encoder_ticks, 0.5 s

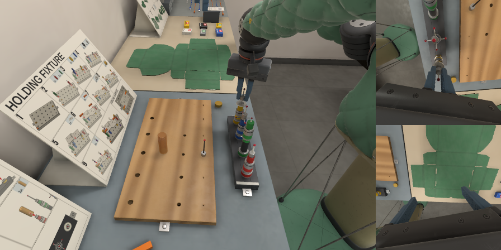R joints 53 90 -25 115 -78 115 -152, 528 -612 273, 0 0 -100, 0 -100 0, 110. L joints 124 7 -110 117 115 -63 153, 503 -187 117, 0 0 -100, 82 -58 0, 13. Torso joints 580. Base. Camera 798 336 516, -17 -72 -67, -98 22 1
2648,3068,1765,3355,1161,3357,316,110,3455,2124,794,3384,3359,1333,3793,13,580,0,0,2048

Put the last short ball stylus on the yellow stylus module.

2648,3068,1765,3355,1160,3357,316,110,3451,2120,790,3384,3353,1337,3795,0,580,0,0,2048
